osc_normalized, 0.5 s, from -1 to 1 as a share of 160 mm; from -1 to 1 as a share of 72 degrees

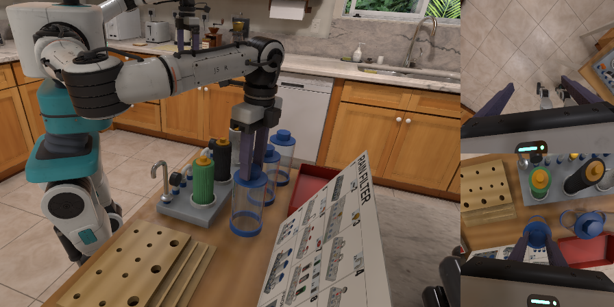R 432 -500 185, 0 1 -100, 85 52 0, 43. L 460 252 295, 0 0 -100, 21 -98 0, 128. Base. Camera 163 -1021 536, 33 82 -47, 93 -35 5

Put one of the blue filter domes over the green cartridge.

[-0.168, 0.085, 0.614, -0.001, 0.000, 0.224, 0.49, 0.000, 0.000, 0.000, 0.000, 0.000, 0.000, -1.00, 0.000, 0.000, 0.000]
